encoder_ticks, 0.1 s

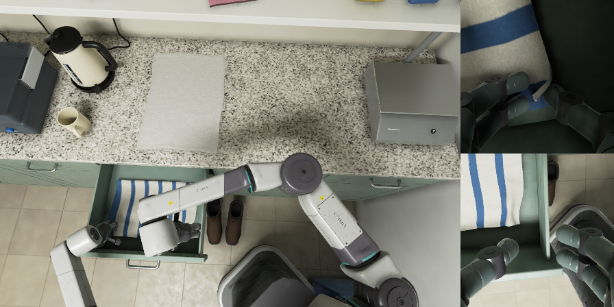R joints 104 13 -91 80 -88 99 21, 518 15 994, 0 -15 -99, -70 -70 10, 32, tips 0 -25 145, 12 24 147, -12 24 147. L joints 72 25 -62 38 -119 72 125, 748 282 755, 15 0 -99, -42 90 -6, 11, tips 0 14 146, 12 -14 146, -12 -14 146. Torso joints 228. Camera 414 -78 1854, 22 -21 -95, -67 -74 1
3234,2199,1010,2959,1042,3172,2290,32,0,-25,145,12,24,147,-12,24,147,2872,2331,1348,2479,693,2873,3468,11,0,14,146,12,-14,146,-12,-14,146,228

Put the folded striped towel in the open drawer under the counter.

3234,2199,1011,2959,1042,3172,2290,32,0,-25,146,12,24,146,-12,24,147,2875,2324,1345,2472,689,2873,3470,3,0,9,146,12,-10,146,-12,-10,146,228
